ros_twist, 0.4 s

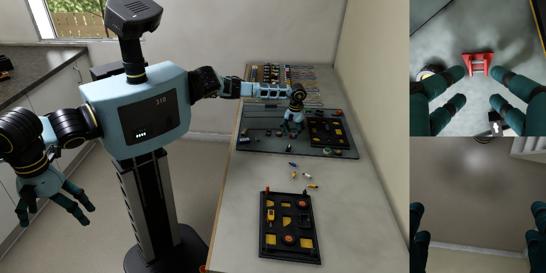R 328 -334 390, 0 0 -100, 57 82 0, 112, tips 19 -66 131, 19 66 131, -19 66 131, -19 -66 131. L 116 699 45, 0 0 -100, 96 29 0, 27, tips 19 21 131, 19 -22 131, -19 -21 131, -19 22 131. Base. Camera 874 -287 881, -69 44 -58, 57 82 -5

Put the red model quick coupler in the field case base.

right_twist: {linear: {x: 0.000, y: 0.000, z: 0.000}, angular: {x: 0.00, y: 0.00, z: 0.00}}
right_gripper: {position: 0.112}
right_thumb: {thumb_x: 0.000, thumb_y: 0.000, thumb_z: 0.000}
right_index: {index_x: 0.000, index_y: 0.000, index_z: 0.000}
right_middle: {middle_x: 0.000, middle_y: 0.000, middle_z: 0.000}
right_ring: {ring_x: 0.000, ring_y: 0.000, ring_z: 0.000}
left_twist: {linear: {x: 0.000, y: -0.001, z: -0.028}, angular: {x: 0.00, y: 0.00, z: 0.00}}
left_gripper: {position: 0.026}
left_thumb: {thumb_x: 0.000, thumb_y: 0.000, thumb_z: 0.000}
left_index: {index_x: 0.000, index_y: 0.000, index_z: 0.000}
left_middle: {middle_x: 0.000, middle_y: 0.000, middle_z: 0.000}
left_ring: {ring_x: 0.000, ring_y: 0.000, ring_z: 0.000}
cmd_vel: {linear: {x: 0.000, y: 0.000}, angular: {z: 0.000}}
